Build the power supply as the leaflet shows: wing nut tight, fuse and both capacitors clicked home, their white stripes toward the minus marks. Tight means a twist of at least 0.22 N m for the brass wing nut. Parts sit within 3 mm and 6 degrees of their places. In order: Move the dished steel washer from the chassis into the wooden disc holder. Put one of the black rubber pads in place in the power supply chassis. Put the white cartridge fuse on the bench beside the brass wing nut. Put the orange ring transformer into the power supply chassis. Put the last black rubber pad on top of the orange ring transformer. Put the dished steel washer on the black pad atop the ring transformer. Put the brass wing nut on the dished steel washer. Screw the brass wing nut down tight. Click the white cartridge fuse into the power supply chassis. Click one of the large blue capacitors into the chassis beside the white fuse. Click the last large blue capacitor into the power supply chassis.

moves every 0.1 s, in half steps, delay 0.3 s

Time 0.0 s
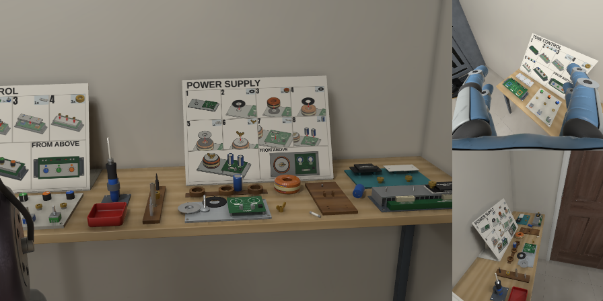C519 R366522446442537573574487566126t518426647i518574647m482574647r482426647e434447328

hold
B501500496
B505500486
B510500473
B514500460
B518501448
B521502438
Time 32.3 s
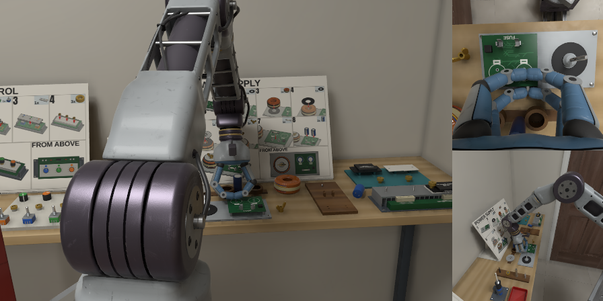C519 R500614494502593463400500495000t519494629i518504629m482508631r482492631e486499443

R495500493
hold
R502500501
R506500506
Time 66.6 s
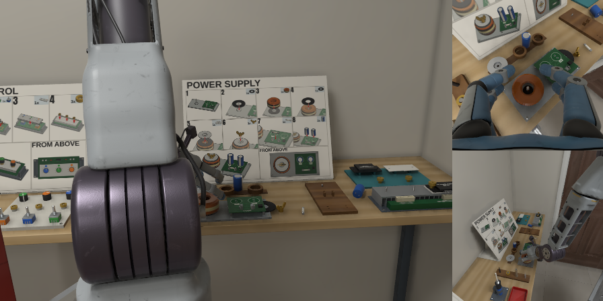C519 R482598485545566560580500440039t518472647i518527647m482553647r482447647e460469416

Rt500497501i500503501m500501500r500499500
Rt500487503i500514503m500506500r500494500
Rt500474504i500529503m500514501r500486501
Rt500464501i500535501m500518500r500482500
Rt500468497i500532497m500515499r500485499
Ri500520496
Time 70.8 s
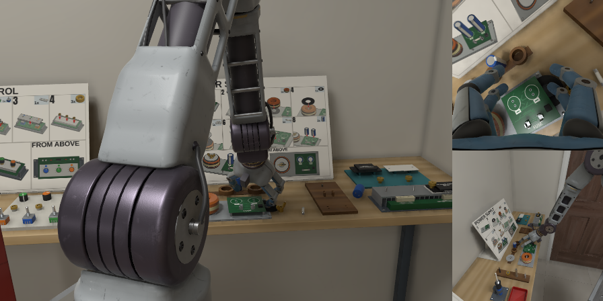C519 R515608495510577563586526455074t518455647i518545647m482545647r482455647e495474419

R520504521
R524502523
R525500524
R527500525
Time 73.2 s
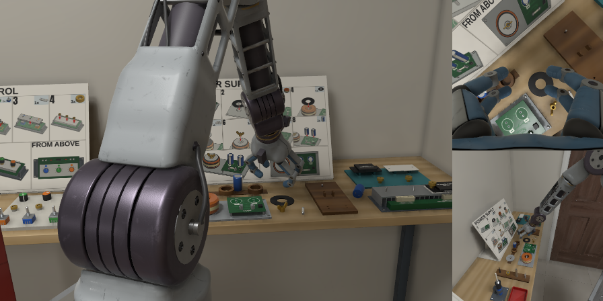C519 R528601503520587545582511443056t518464637i518536636m482536636r482465636e495474419

R516502488459518516500t500501500i500499500m500499500r500501500
R514506487458518522500t500499498i500503500m500502500r500498500
R513508489464516526500t500501497
R510512490473512523500
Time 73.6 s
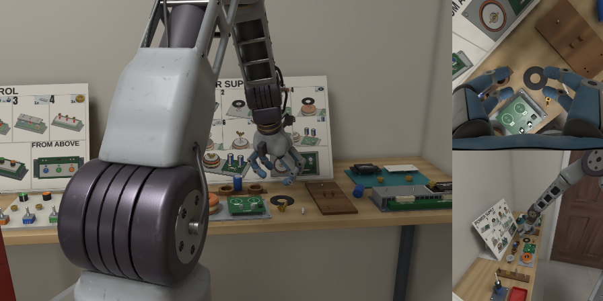C519 R530601501516596523575503434053t518464637i518533635m482533635r482467635e496476422

R506516494480506519500t500500499m500501500r500499500
R504514498490504510500
hold
hold
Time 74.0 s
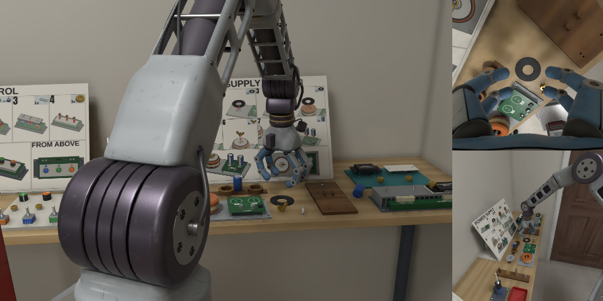C519 R531604498501600501569500428054t518465635i518535635m482534635r482466635e502484428

hold
R498518499
R498536499
R498544499
R499540502
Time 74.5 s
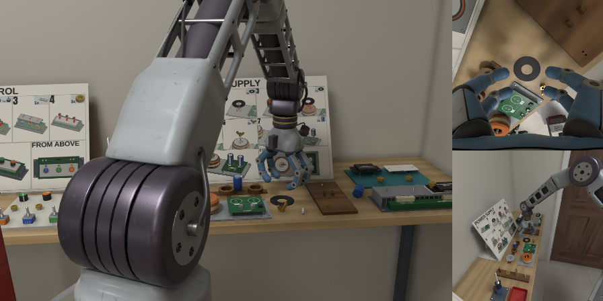C519 R531605498500600500569500427054t518465635i518535635m482535635r482465635e503486429

R499532502
R500524500
R500516500
R500510500
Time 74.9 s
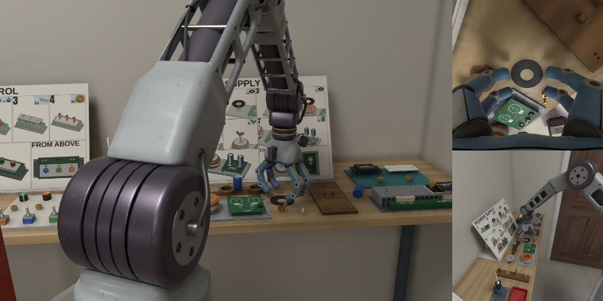C519 R531614498500600500569500427054t518465635i518535635m482535635r482465635e504490432

R500506500
R500508500
hold
hold
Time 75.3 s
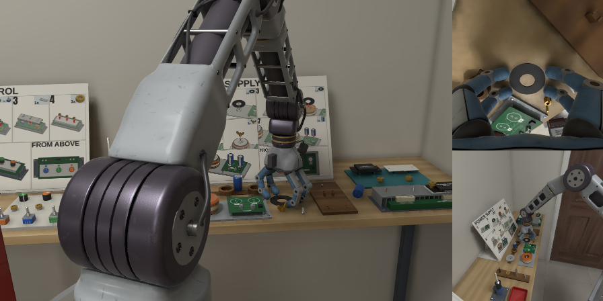C519 R531617498500600500569500427054t518465634i518535635m482535635r482465635e504491433

Rt500503496i500496496m500497496r500503496
Rt500505496i500495496m500495496r500505496
Ri500495497m500495497
Ri500496499m500496499r500504499
Rt500498502i500495500m500499500r500505500
Rt500499503i500497499m500497499r500503499
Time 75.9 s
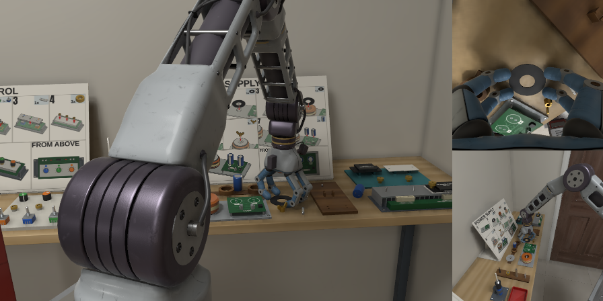C519 R531618498500600500569500427046t518469631i518531631m482531631r482469631e504492433

Rt500502502i500494498m500494498r500506498
hold
Rt500502500
hold
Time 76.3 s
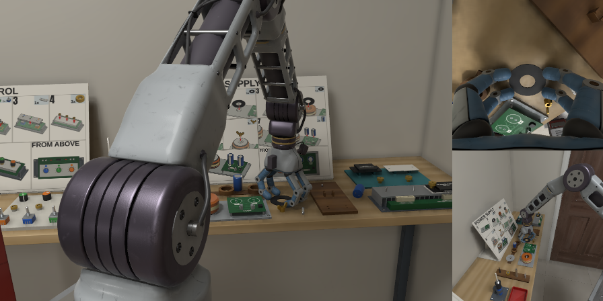C519 R531617498500600500569500427046t518468633i518530631m482531631r482469631e504492433

R500500500
hold
R500498500
R500494500
R500490500
R496474500500498500500
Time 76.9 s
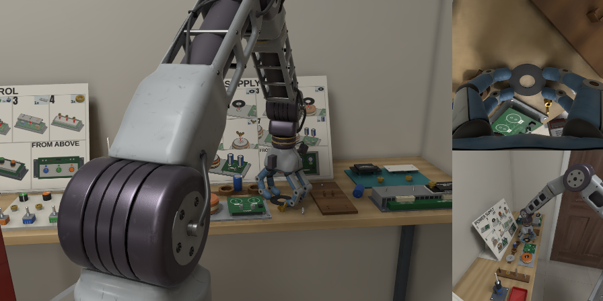C519 R531617498500600500569500427046t518468633i518530631m482530631r482469631e504492433

R486446496500496500500
R467426490500494500500
R441426482500492500500
R417444475500490500500
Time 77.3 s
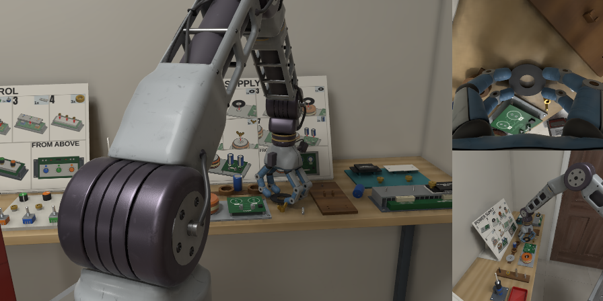C519 R530613498500600500569500428046t518468633i518530631m482530631r482469631e503488430

R401466471500490500500
R395484470500490500500
R393490469500490500500
R395498470499490502500
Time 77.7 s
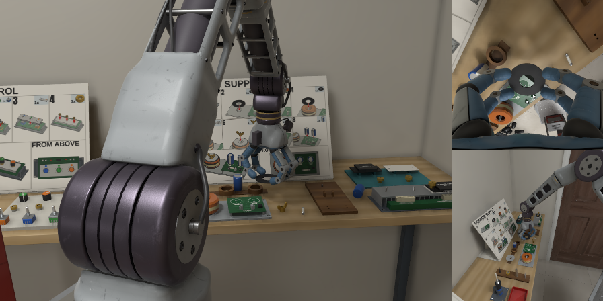C519 R516599494500600501574500432045t518469633i518529631m482529630r482469631e492476423

R398506469499492502500
R415518474500492500500
R443532483500494500500
R470532492
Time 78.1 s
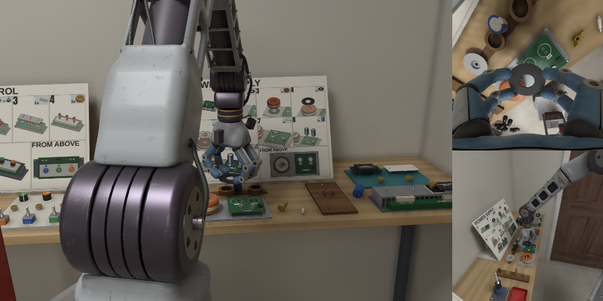C519 R493598487500600501578500438045t518469633i518530631m482529630r482469631e481470418

R489516496
hold
R500500500
hold
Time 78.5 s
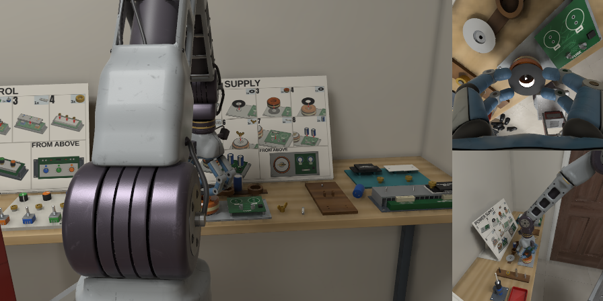C519 R482604484500600501580500441045t518469633i518530631m482529630r482469631e477471420

R500504500502500501500
R500512500503500502500
R500518500504500500500
R500518500
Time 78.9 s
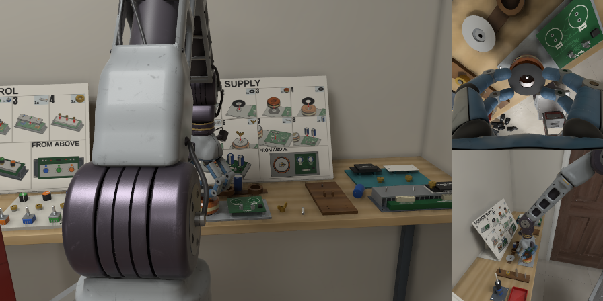C519 R482604484500600501580501441045t518469633i518530631m482529630r482469631e477471420

R500512500
hold
hold
hold
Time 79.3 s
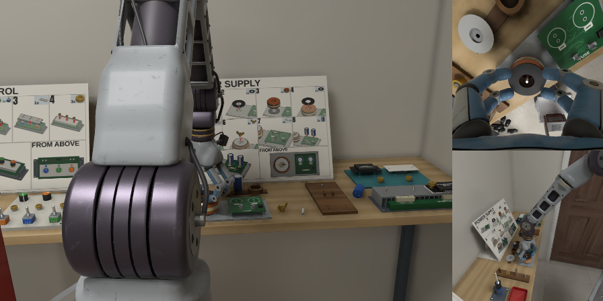C519 R482607484500600503580502441045t518469633i518530631m482529630r482469631e477472421

Rt500501500i500497499m500498499r500504499
Rt500499500i500499500m500499500r500501500
Rt500499501i500501500m500501500r500499501
Rr500499502
Rt500499502i500502500m500502500r500498503
Rt500499502i500503502m500503502r500498503
Rt500499501i500503502m500504502r500499501
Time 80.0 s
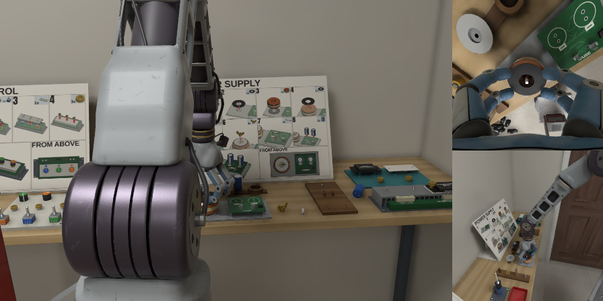C519 R482607484500600503580502441046t519468634i518530631m482530630r482468632e477473421

Rm500503502
R500498500
R500494500t500500499i500502501m500501501
R500484500t500499499m500501501
R500472500i500501501m500501501r500499500
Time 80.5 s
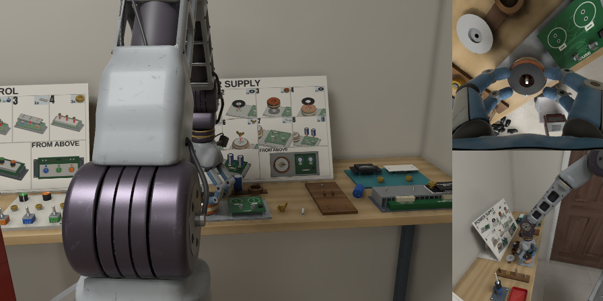C519 R482607484500600503580502441051t519466635i518533633m482533633r482466634e477472421

R500472500
R500484500
hold
hold
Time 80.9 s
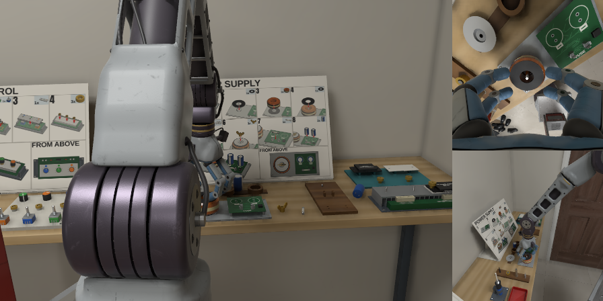C519 R482602484500600503580502441053t519466634i518535634m482535634r482466634e477470419

R493492533t500502498i500498498m500498498r500501498
R483484569497500501500t500503498i500496499m500496499r500503499
R477488595496500500500t500501498i500499498m500499498r500501498
R475498603496500500500i500500499m500500499
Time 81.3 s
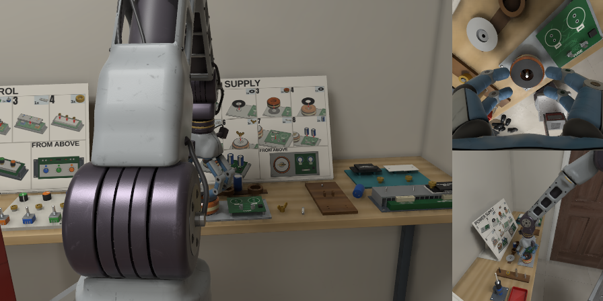C519 R481601486500600503580502441052t519466634i518534633m482534633r482466634e477471419

R480514588m500501500
R486522561
R494516531
hold
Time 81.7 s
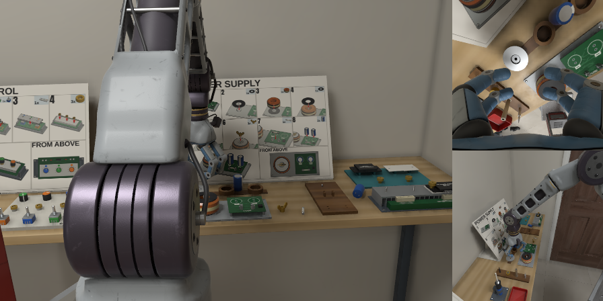C519 R477601506500600500580500441050t519467632i518533632m482533632r482467632e474481431

R500500500
R500500500500500500500
hold
hold
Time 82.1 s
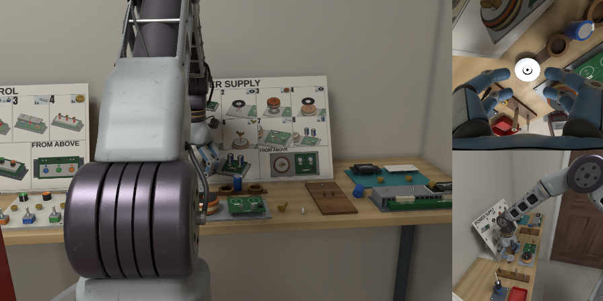C519 R476603510500600500580500441050t519467632i518533632m482533632r482467632e474485434

R500518500
R500538500
R498546499
R499540497500502500500
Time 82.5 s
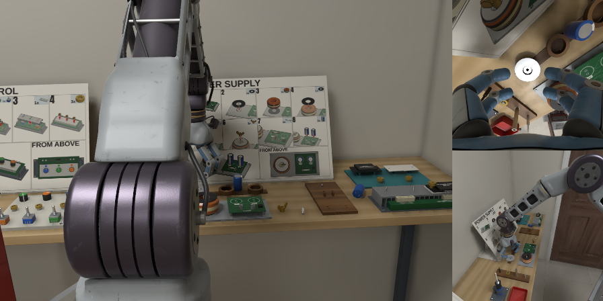C519 R476604510500600500580500441050t519467632i518533632m482533632r482467632e474485434

R500534500
R500526500
R500516500
hold
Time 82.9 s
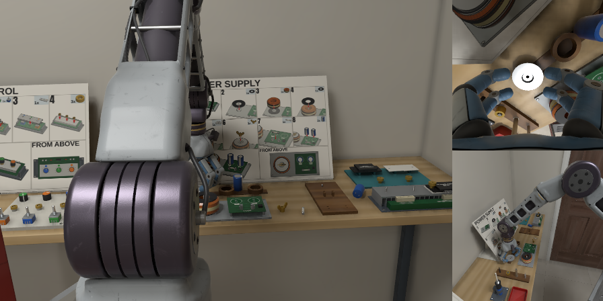C519 R476613510500600500580500440050t519467632i518533632m482533632r482467632e474490438

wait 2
Rt500503499i500497499m500496499r500503499
Rt500505499i500495499m500495499r500505499
hold
Ri500496499m500497499r500504499
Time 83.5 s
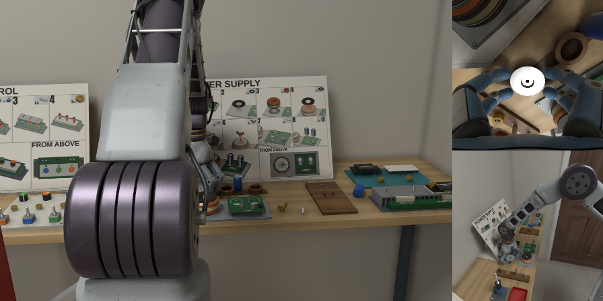C519 R476615510500600500580500440049t519468632i518532631m482533632r482468632e474491439

Rt500502500i500499500m500495500r500506500
Rm500494500r500501500
Rt500502499i500498499m500498499r500501499
Rt500504499i500494498m500496498r500504498
Rt500504498m500495497r500506497
Ri500494499
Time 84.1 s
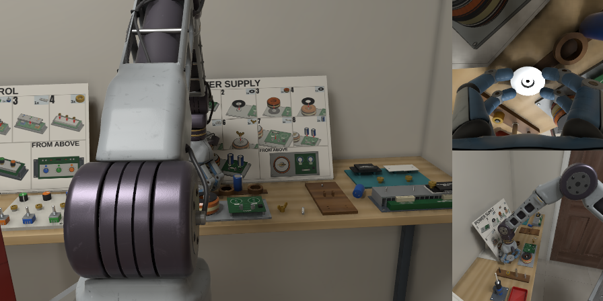C519 R476615510500600500580500440039t519473631i518528630m482527631r482473630e474491438

Rt500503499r500505499
Ri500495499
Rm500495499
R500500500
R500498500
R500496500
R500490500
R499470497
R502440492
R508426470
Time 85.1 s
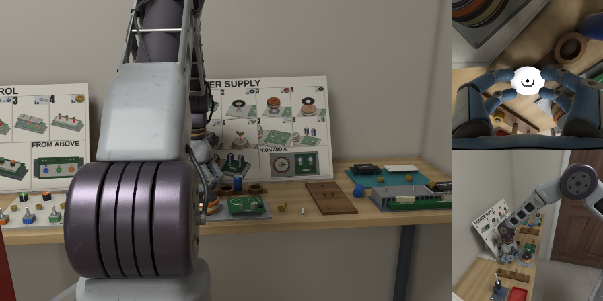C519 R476614510500600500580500440037t519474630i518527630m482526631r482474630e474490438

R515432437
R520454412
R523484400
R520514412500500500500
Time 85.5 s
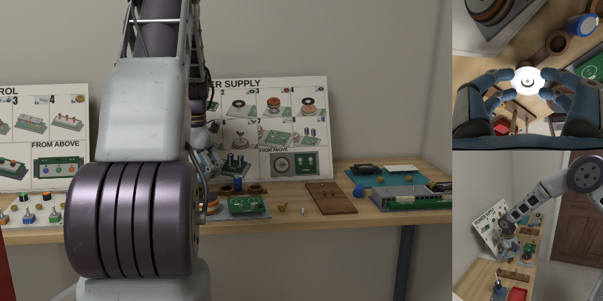C519 R477602505500600500580500440037t519474630i518527630m482526631r482474630e474479429

R515536442
R507536472
R502520489
hold
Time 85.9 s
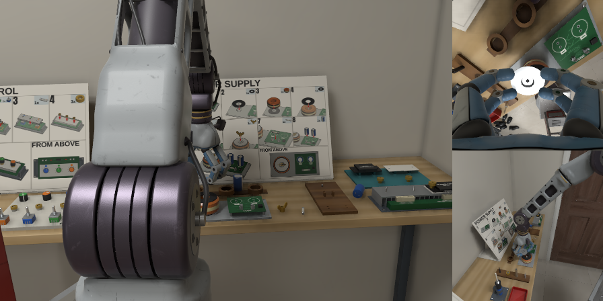C519 R481600486500600501580501440037t519474630i518527630m482526631r482474630e477471420

hold
hold
R500502500
R500504500
